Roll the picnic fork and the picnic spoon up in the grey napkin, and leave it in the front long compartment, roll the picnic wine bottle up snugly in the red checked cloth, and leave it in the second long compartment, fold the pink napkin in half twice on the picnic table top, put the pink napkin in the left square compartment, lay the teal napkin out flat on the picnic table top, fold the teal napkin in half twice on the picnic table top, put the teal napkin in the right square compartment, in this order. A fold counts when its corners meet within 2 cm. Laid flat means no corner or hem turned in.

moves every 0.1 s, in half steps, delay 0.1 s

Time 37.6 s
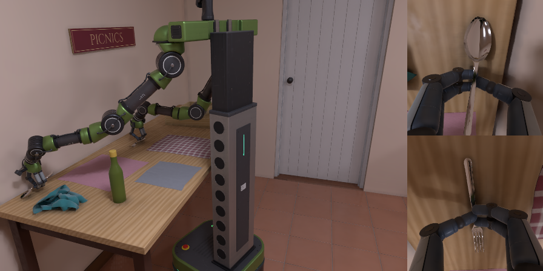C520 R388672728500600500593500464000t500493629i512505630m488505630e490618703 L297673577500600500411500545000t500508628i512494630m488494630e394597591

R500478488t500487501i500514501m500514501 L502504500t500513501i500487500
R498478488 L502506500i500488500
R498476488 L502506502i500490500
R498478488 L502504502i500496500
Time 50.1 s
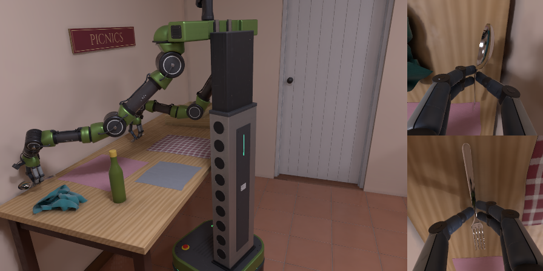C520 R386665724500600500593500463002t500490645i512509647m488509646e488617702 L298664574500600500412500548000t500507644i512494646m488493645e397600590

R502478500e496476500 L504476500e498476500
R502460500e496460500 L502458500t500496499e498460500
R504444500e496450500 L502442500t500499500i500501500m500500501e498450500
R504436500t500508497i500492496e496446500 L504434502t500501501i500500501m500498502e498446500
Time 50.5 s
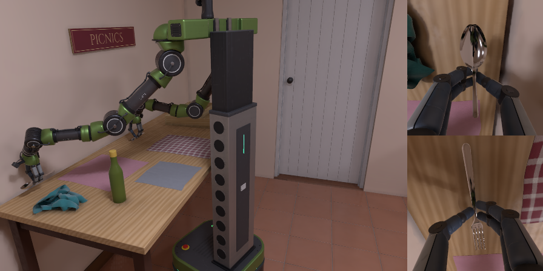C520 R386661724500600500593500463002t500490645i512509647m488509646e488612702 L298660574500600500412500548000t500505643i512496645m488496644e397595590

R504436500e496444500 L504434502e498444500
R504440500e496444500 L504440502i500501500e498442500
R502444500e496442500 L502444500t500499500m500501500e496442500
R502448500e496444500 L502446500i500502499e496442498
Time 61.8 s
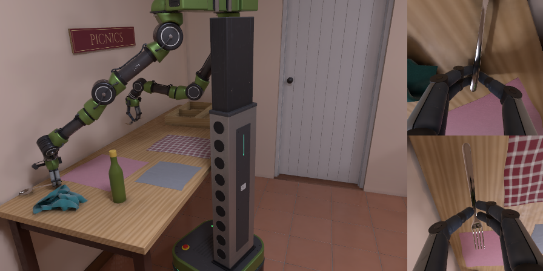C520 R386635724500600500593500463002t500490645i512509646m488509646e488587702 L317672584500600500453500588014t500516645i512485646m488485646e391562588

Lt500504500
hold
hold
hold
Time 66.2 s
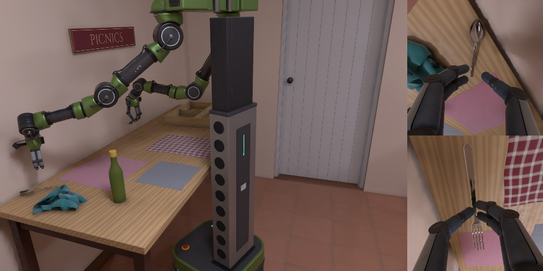C520 R386635724500600500593500463002t500489645i512509646m488509646e488587702 L304639578499600503457497590022t500520645i512481647m488481646e394565587

L508426482496500498500
L510448488
L508468492498500498500
hold
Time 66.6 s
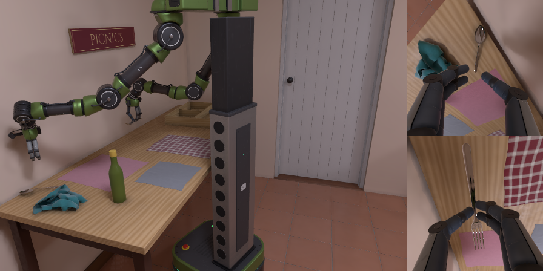C520 R386635724500600500593500463002t500489645i512509646m488509646e488587702 L305629575500600501457499590022t500520645i512481647m488481646e395567587

L504492500
hold
hold
hold
hold
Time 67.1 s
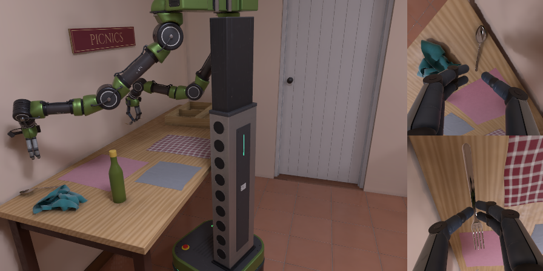C520 R386635724500600500593500463002t500489645i512509646m488509646e488587702 L305629575500600500457500590022t500520645i512481647m488481646e395567587

hold
L502498500
hold
L502498500
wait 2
L504498500
R504506500e496508500 L504506500e496504500
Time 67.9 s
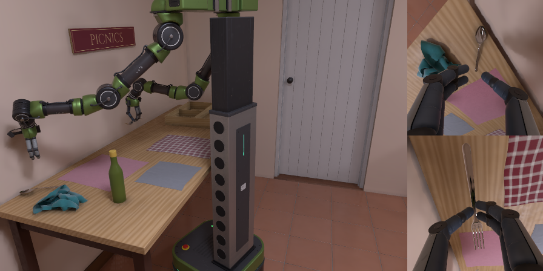C520 R386635724500600500593500463002t500489645i512509646m488509646e488587702 L305629575500600500457500590022t500520645i512481647m488481646e395566587

R504520500e496522500 L504520500e496518500
R504538500e496538500 L504536500e496534500
R502554500e496546500 L502552500e494544500
R502564500e496552500 L502562500e494548500
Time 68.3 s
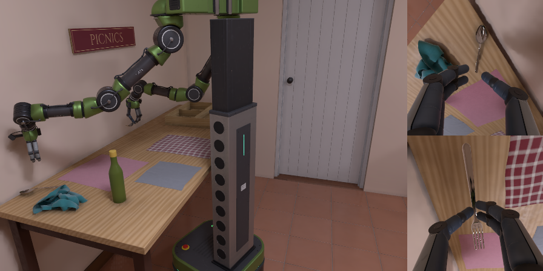C520 R386640724500600500593500463002t500489645i512509646m488509646e488592702 L305635575500600500457500590022t500520645i512481647m488481646e395571587

R502562500e496554500 L502560502e496550500
R502558500e496554500 L504558502e496550500
R504554500e496552500 L504552502e496550500
R504550500e496552500 L504550500e496550500
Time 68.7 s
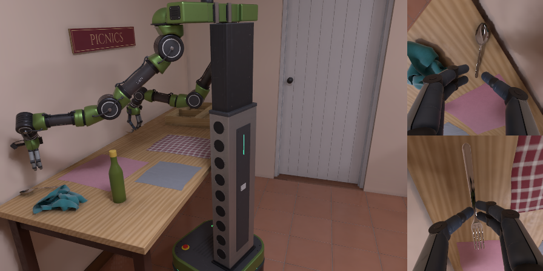C520 R386651724500600500593500463002t500489645i512509646m488509646e488602702 L305645575500600500457500590022t500520645i512481647m488481646e395581587

R504552500e496552500 L504552500e496550500
R502550500e496552500 L504550500e496550500
R502552500e496552500 L504550500e496550500
R502546500e496552500 L504544500e496550500
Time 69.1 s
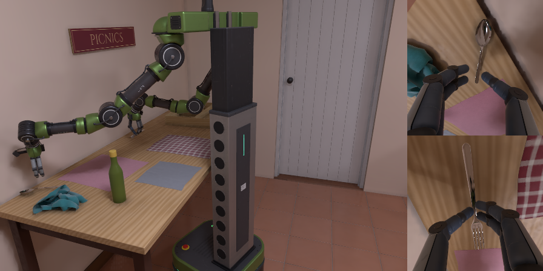C520 R386660724500600500593500463002t500489645i512509646m488509646e488611702 L305654575500600500457500590022t500520645i512481647m488481646e395590587

R502536500e496550500 L504536500e498548500
R502520500 Le496532500
hold
hold
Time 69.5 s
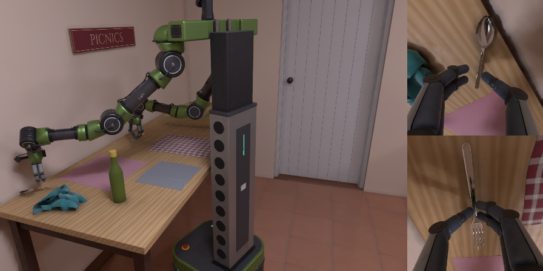C520 R386664724500600500593500463002t500489645i512509646m488509646e488617702 L305659575500600500457500590022t500520645i512481647m488481646e395596587

R504500502
hold
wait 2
L496500502
L490504502
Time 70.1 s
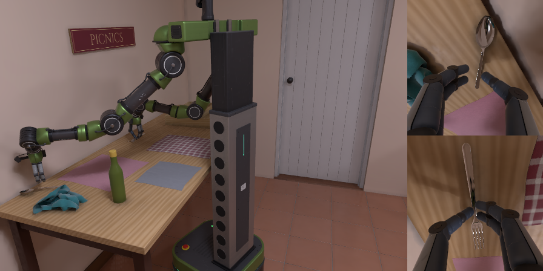C520 R386665725500600500593500463002t500489645i512509646m488509646e488617703 L305659575500600500457500590022t500520645i512481647m488481646e395596587

L482508504498500502500
L478512504498500504500
L478514504498500506500
L480516504498500506500
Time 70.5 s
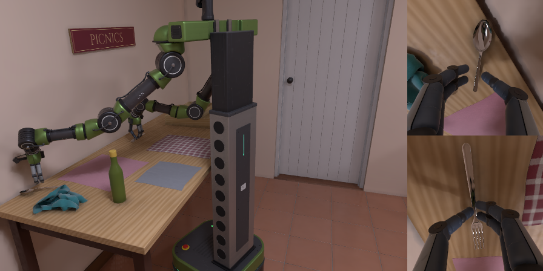C520 R386665725500600500593500463002t500489645i512509646m488509646e488617703 L301661575499600500457500590022t500520645i512481647m488481646e391592586

L484518504
L490518504498500504500
L496520504498502504500
L500522504
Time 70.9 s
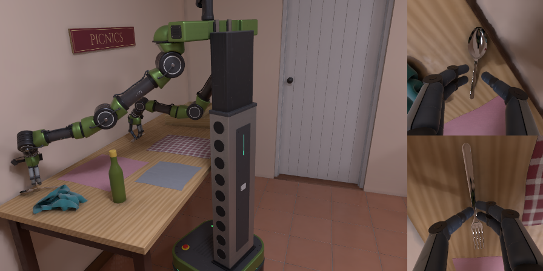C520 R386665725500600500593500463002t500489645i512509646m488509646e488617703 L298664576497600499457500590022t500520645i512481647m488481646e388588586

L500524502
L502524502
L502520500
L506516502
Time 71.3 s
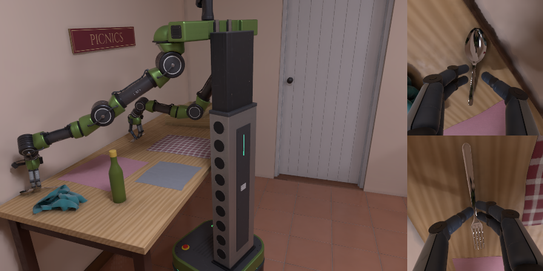C520 R386665725500600500593500463002t500489645i512509646m488509646e488617703 L298669576496600498458500591022t500520645i512481647m488481646e385582585

Ri500493498 Le490480498
Le500500502
Le502506502
Le500500502
